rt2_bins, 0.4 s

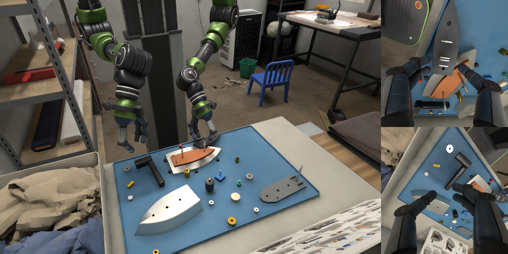R 419 -202 982, 1 0 -100, -75 67 0, 29, tips 0 -23 145, 12 23 147, -12 23 147. L 325 55 847, 19 -6 -98, 91 39 16, 52, tips 0 35 145, 12 -34 147, -12 -34 147. Base. Camera 975 -220 1419, -76 26 -59, 36 93 -4

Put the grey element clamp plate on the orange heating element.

0 128 128 128 128 128 128 195 128 128 128 128 128 128 128 128 128 130 128 119 128 128 128 148 128 128 128 128 128 128 128 128 128 128 128 128
